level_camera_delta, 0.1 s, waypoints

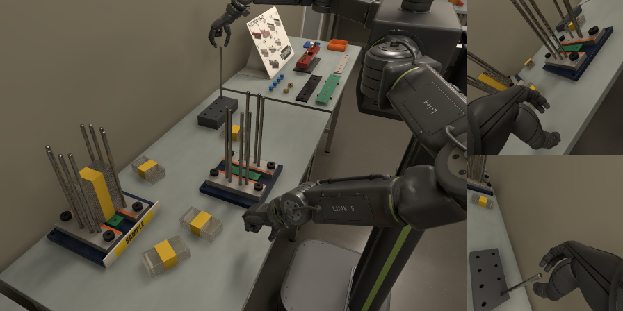R -49 409 1254, 0 100 0, -99 0 -12, 26, tips 12 20 104, 20 59 105, 5 59 105, -8 34 55, -18 33 50. L 72 617 499, 0 100 0, 76 0 -65, 43, tips 13 -11 104, 20 -67 105, 5 -67 105, -8 -34 55, -18 -33 50. Base. Camera 691, 0 61 79, 100 -1 0

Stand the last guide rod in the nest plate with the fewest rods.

R500514500500500500501t500500500i500500500m500500500r500500499l500500500 L500500500500500500499t500500500m500500500r500500499l500500500 B500500500
